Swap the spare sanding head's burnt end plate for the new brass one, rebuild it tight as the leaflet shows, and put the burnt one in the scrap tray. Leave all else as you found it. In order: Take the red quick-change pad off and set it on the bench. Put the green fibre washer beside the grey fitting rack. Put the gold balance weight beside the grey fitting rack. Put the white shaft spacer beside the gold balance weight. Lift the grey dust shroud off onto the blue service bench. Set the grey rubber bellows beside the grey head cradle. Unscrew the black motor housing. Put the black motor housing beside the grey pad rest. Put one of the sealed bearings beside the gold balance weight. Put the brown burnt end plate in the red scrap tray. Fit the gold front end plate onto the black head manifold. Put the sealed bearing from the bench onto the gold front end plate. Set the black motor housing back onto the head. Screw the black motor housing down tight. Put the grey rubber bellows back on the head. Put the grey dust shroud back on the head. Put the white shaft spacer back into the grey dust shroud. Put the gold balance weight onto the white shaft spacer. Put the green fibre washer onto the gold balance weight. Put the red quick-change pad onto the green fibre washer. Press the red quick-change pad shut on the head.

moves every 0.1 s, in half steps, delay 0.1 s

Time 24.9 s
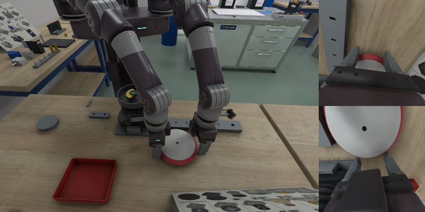C543 R498620324499600500510500401071e461525370 L538619327501600500507500400071e522522383

R508484501 L490488500
R508484501 L490486500
R508484501 L490486503
R507486502 L490490503
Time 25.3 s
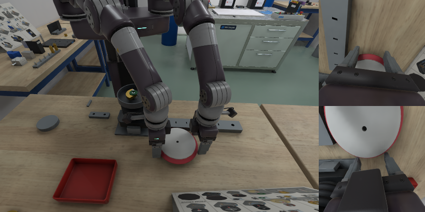C543 R498618324499600500510500401071e462523369 L538617327501600500507500400071e522520382

hold
hold
L490496500
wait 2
R510494503 L491496502
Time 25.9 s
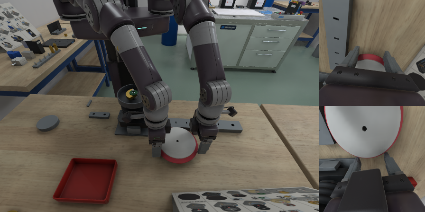C543 R498617324499600500510501401071e462521369 L538617327501600500507500400071e522519382

R512492506 L494496505
R515492509 L497494510
R519492511 L501494512
R520494512 L501496514500500503500
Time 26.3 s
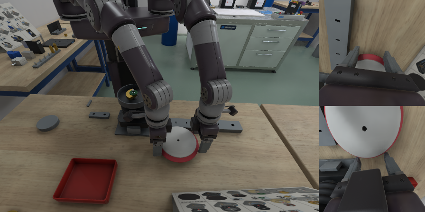C543 R499617325499600500510500401071e462521370 L539617328501600500507500400071e523518383

R518494514 L503496513
R518492514 L501498514
R518492514 L501496514
R520492512498498497500 L503496513
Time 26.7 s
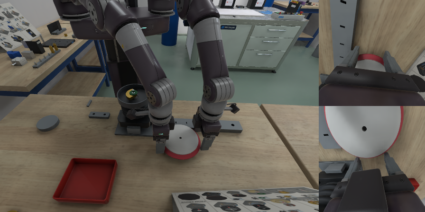C543 R501617328499600501510501401071e464520371 L541617331501600500507500400071e525515383

R520492512 L503496513
R520492512 L503496513
R521492514 L503496513
R521494514 L501496514
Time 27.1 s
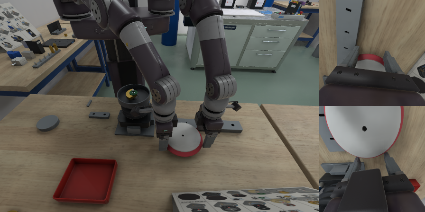C543 R504617330498600500510500401071e465520372 L544617334501600499507499400071e526513384

R520494512 L501496514
R520492512 L501496514
R520492512 L501496514
R520492512 L503496513
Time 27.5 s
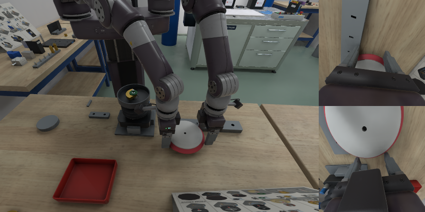C543 R506617333498600500510500401071e467519374 L546616336501600499507499400071e528511385

R521494514 L501496514
R521494514 L501496514
R520492512 L501496514
R518492514 L501498514
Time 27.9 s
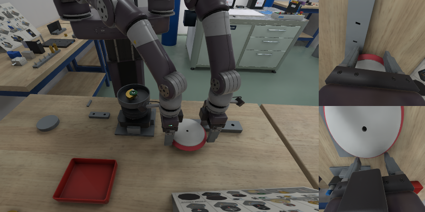C543 R509617336498600500510500401071e469519375 L549616339501600499507499400071e530509386

R519494515 L501498514
R518494514 L501496514
R520492512 L501496514
R518492514499498496500 L501498514
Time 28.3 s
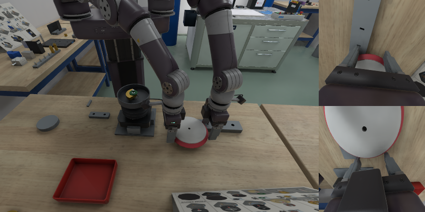C543 R511617338498600500510500401071e470519377 L551616342501600499507499400071e531508386

R519492515 L499498516
R519492515 L499496516
R518492514 L501496514
R518492514 L499496516
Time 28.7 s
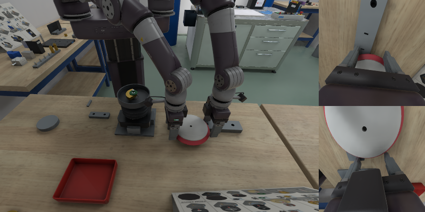C543 R513617341498600501510501401071e471518378 L553616345501600499507499400071e533507388

R518492514 L499498516
R519492515 L499498516
R519492515 L499498516
R518494514 L499496516
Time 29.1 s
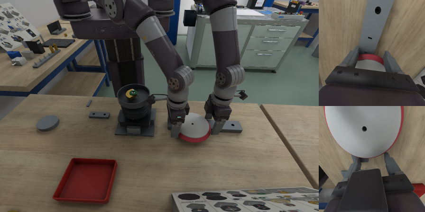C543 R515617344498600501510501401071e473518380 L555616348501600499507499400071e535505389

R518494514 L499498516
R517494515 L499498516
R518492516 L499498516
R518492514 L499496516
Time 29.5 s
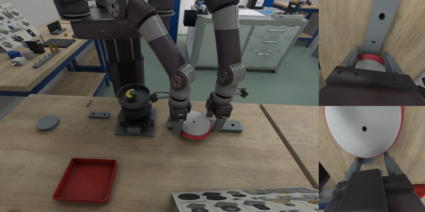C543 R517617347498600501510501401071e474518382 L557616351501600499507499400071e536504390

R517492512 L498496514
R516492511 L497498512
R515492509 L495498509
L495498506
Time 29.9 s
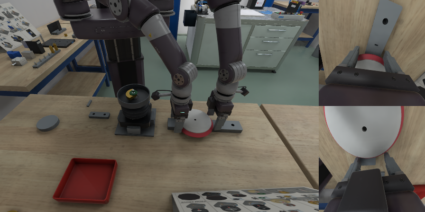C543 R518617350498600501510501401071e475517383 L559616353501600499507499400071e538503391

L492498503
R510494500
hold
hold
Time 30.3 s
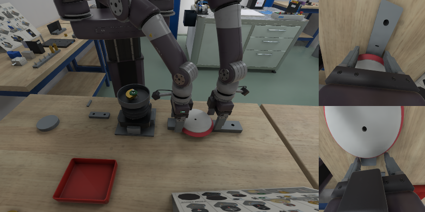C543 R519617350498600501510501401071e475517383 L559616353501600499507499400071e538503391

R508492501
R510492503 L491498505
R511492507 L491498507
R511492511 L493498513
R511492517 L492496516
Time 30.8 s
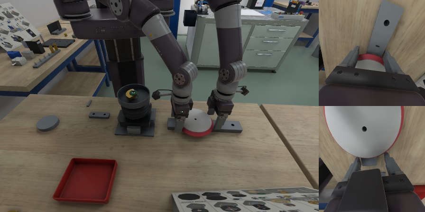C543 R519617351498600501510501401071e476517384 L559616354501600499507499400071e538503391

R512492519 L490498520
R512492519 L493498521
R512492519 L493498521
R512494519 L493498521
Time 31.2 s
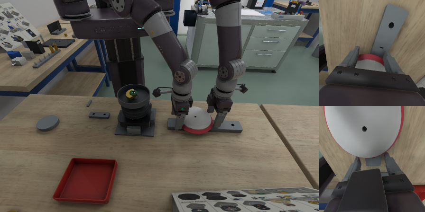C543 R519617354498600500510501401071e477515385 L560616358501600499507499400071e539501392

R512494519 L493498521
R512492519 L493498521
R512492519 L493498521
R510494520 L492498522
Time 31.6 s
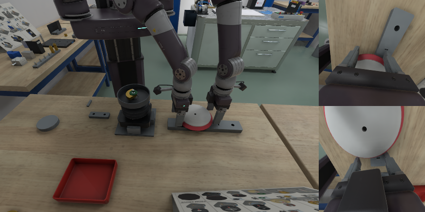C543 R520617358498600501510501401071e478513387 L560616361501600499507499400071e540499394

R510494520 L492498522
R512492519 L492498519
R512492519 L493498521
R512492519 L493498521
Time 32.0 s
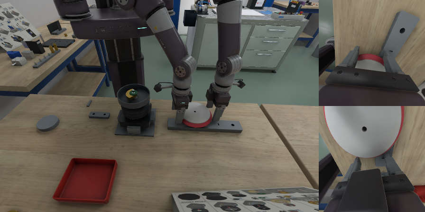C543 R520617362498600500510501400071e479511389 L560616365501600499507499400071e541498395

R512492519 L493498521
R512494519 L493498521
R513494520 L493498521
R512492519 L493498521
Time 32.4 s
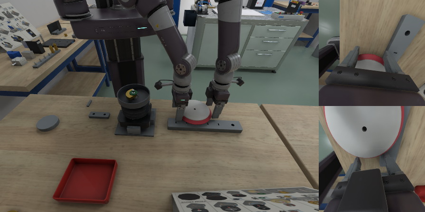C543 R521617366498600500510501400071e480510391 L561616369501600499507499400071e543496397

R512492519 L493498521
R512492519 L493498521
R512494519 L493500521
R512494519 L493500521
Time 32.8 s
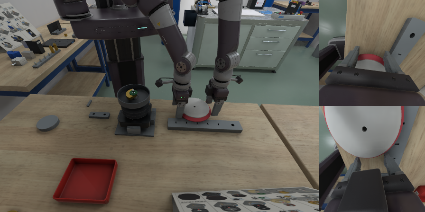C543 R521617370498600500510501400071e481509393 L562616373501600499507499400071e544495398

R513492520 L493498521
R513492520 L493498521
R512492519 L493498521
R512494519 L493498521
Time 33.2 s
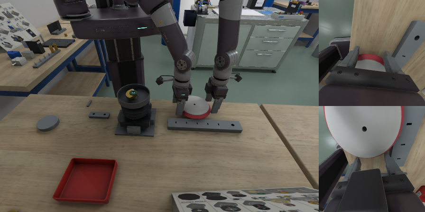C543 R522617374498600500510501400071e481508395 L562616377501600499506499400071e545494400

R512494519 L493498521
R513494520 L493498521
R512494519 L493500521
R514496517 L492502519
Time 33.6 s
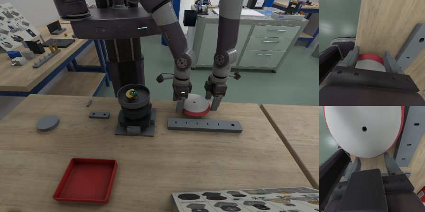C543 R523617378498600500510501400071e482507397 L563616381501600499507499400071e546494401

R512500516 L492506519
R512504516 L491510517
R511506514 L491512515
R511508511 L490514513
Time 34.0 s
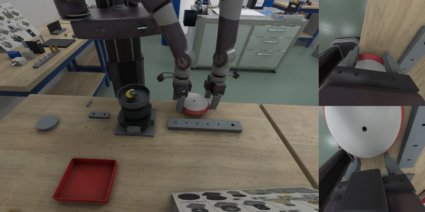C543 R523618381498600500510501400071e483508399 L563618384501600499507499400071e548494403

R512508509 L491514512
R512508509 L490514510
R511504507 L491510507
R511502504 L489508506
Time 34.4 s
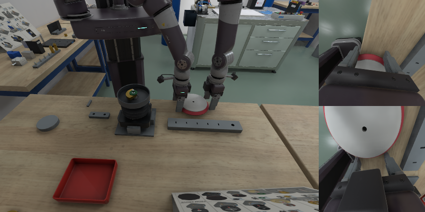C543 R523622383498600500510501400071e484510400 L563621386501600499507499400071e549497403

R511498504 L489504506
hold
hold
hold
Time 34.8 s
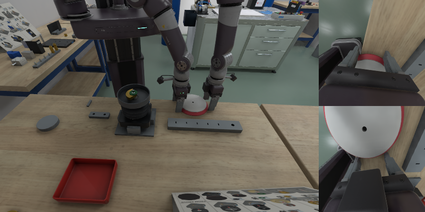C543 R523623384498600500510501400071e484511401 L563622387501600499507499400071e549498403

hold
R510494500 L491502502
R510496500 L491504502
L491504502
R510496500 L491502502
hold
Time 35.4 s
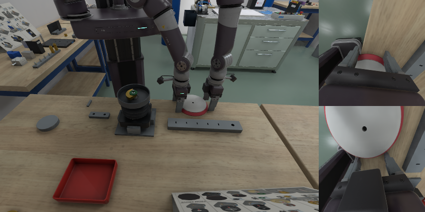C543 R523623384498600500510501400071e484511401 L563623387501600499507499400071e549499403

hold
R506494501 L495500504
R502494499 L499498506
R497494500 L502498503
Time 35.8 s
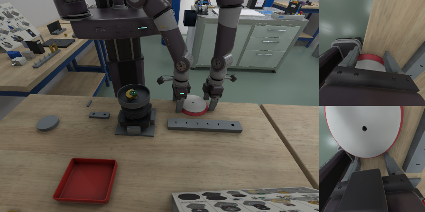C543 R523623384499600500510500401071e484511401 L563623387501600499507499400071e549499403

R492494499 L504498502
hold
L501498502
hold
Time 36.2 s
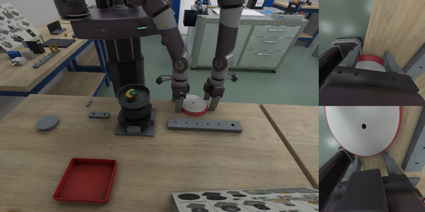C543 R523623384500600500511500401070e483510400 L564624388500600500507500400071e550499404

hold
hold
R497498502
L497498500
hold
L497500500
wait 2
R494478499 L502488499
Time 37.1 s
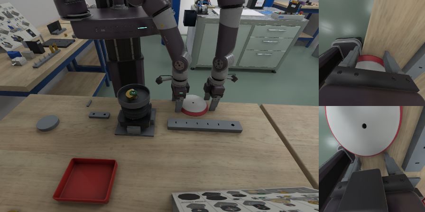C543 R522623384500600500511500401070e483510400 L564624387500600500507500400070e550500404

R492454499500502500503 L504474499
R488430497500506500500 L503458500
R480418498500512500493 L501450502
R476418496500522500500 L496446495
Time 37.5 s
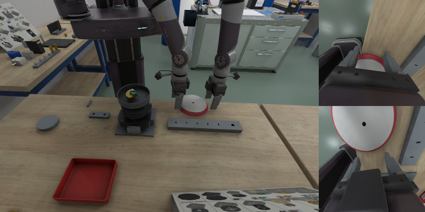C543 R521615383500600500509500400073e482501400 L565619387500600500507500400071e550495404

R475426494500532500496 L489450486
R477428493501536502500 L478458479500502500500
R477428493501538502500 L473464472500504500500
R477428493501538502500 L468466469
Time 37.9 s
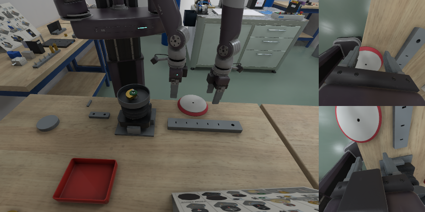C543 R517598382501600500489500401063e478486400 L564609384500600499507499400071e547486405

R474430492500538500495 L466468466500502500500
R472430494500538500500 L469468466500504500500
R472432494501538502497 L470466468
R470440488501538502500 L471468467
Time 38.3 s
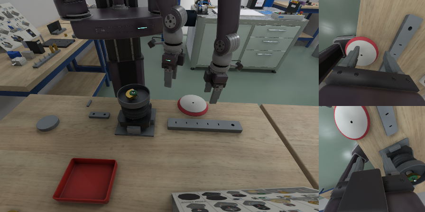C543 R512584380501600500462500408058e471473401 L557602377501600500504500400071e540481402

R468450482500538500500 L471468467501502502500
R463466478500536500500 L470468465501504502500
R460478475501536502496 L467466465498504501500
R456490473501538502500 L469468466
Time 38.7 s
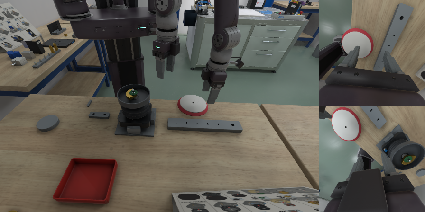C543 R505574377501600500438501422055e465464400 L551596370500600500502500400071e535477400

R451496470498538501500 L470468468500502500500
R450498468498536501500 L471470467500504500500
R448498469500536500496 L471468467
R449498471500538500500 L470468465500502500500
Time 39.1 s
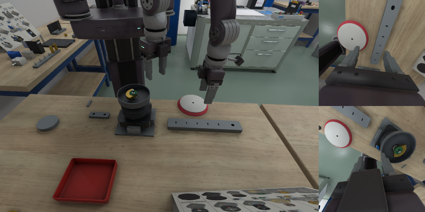C543 R496572370500600500419500441051e459462397 L545589362500600500500500400071e529474398

R449498474500538500500 L469470466500504500500
R451498473498536501500 L470472465
R451498473498536501496 L470470465
R452498474501536502500 L471468467500502500500
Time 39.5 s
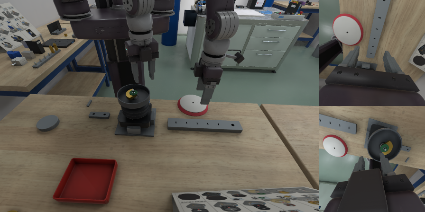C543 R486572364501600500406501466047e454460393 L539583354500600500498500400071e524472397

R456500476500536500500 L473466468500504500500
R469514483498534501500 L472470471
R483528491498530501500 L473472475498502501500
R493532498500524500500 L479478483
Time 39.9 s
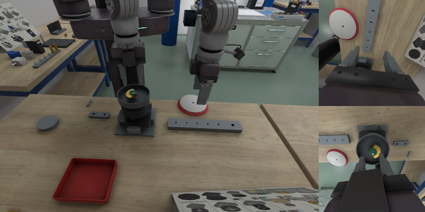C543 R477574358500600500400500492043e449460389 L534576347501600500496500400071e520470395

R498528501500518500500 L487484490500502500500
R500516503 L494492495
hold
hold
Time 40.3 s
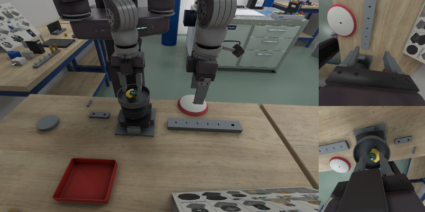C543 R476579358500600500400500505043e451464387 L531573344501600500495500400071e518470395

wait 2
R498498501
hold
R500500500
hold
R498498501
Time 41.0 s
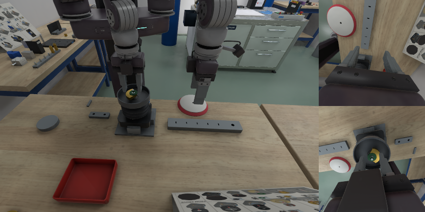C543 R477580358500600500400500505043e451464387 L531573344500600500495500400071e518470395

hold
R498498501500500500495
R498504504
R498508507
R499510508
